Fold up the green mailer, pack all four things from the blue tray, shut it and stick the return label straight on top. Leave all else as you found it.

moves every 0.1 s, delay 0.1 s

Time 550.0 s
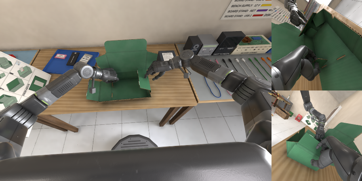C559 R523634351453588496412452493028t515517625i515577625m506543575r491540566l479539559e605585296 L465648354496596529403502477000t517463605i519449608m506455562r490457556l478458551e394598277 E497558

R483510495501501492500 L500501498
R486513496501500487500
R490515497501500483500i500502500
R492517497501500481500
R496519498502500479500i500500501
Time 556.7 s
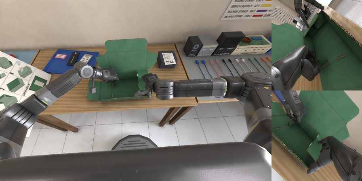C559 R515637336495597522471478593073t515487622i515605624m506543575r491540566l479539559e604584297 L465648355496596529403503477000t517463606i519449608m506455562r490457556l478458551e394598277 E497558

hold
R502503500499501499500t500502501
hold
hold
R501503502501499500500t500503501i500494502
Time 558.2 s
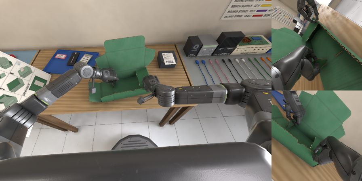C559 R515639338491595529467470589000t516539622i518554622m506543568r490540560l479540554e606585295 L464648355496596529403503477000t517463606i519449608m506455562r490457556l478458551e394598277 E497558

Rt500507501i499496501m500500497r500501498l500501498
Rt501506499i500497500m500501498l500501499
Rm500501500r500502500
Rt501505498i500498499m500500502r500501502l501500502
Rt501504499m500500504r500500503l501499503
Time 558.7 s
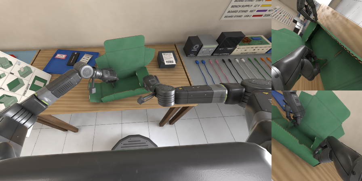C559 R515638338491595529467469589000t515539624i517554625m506544565r490542558l478541553e606585295 L464648355496596529403503477000t517463606i519449608m506455562r490457556l478458551e394598277 E497558

Rt501503499i500499499m500500504r500499503
R501502501498501499500i500499500m500500504r500499503l500499502 L501501499501500500500
R501501502492502498500l500499502 L501502497504500501500
R501501503486503497500m500500502r500500502 L501503496506500502500
R501500503483504496500t500502500i500499500m500500502r500500502l500500502 L502504497
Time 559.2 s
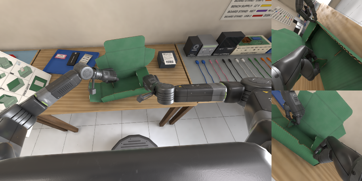C559 R515638339494598518469481593000t515539624i516555625m507544571r490540563l479539557e605583297 L464648354494594534403502476000t517463606i519449608m506455562r490457556l478458551e393598275 E497558

R500500502485504496500e490488514 L502504498503500500500
R500500501491502497500i500499500 L501505499
R501500500496501499500m500500501r500500501 L500505499
hold
hold
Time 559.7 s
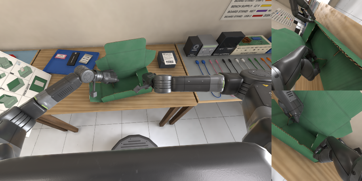C559 R515638338497600507471493595000t514539625i516556626m507544572r490540564l478540558e602579301 L465649354495593536403504476000t517463605i519449608m506455562r490457556l478458551e393599274 E497558

R501502503498499499500i500499499l501500501
R501502505497499499500t500494501i499506501
R501503506497499499500t500473503i498527503m500500501r500500501
R502503506t500457500i497544501l500500501
R502503506t501457496i499543496m500500501r500500501
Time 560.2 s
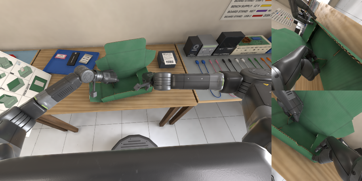C559 R515639340498600503470496595045t515506627i514588628m507544573r490540565l479539559e602579302 L465649354495593536403504476000t517463605i519449608m506455562r490457556l478458551e393599274 E497558

R502502505i502533492
R501502504500499500500i502522492
R501502504t500496499i502515494
R501502505
R502502505
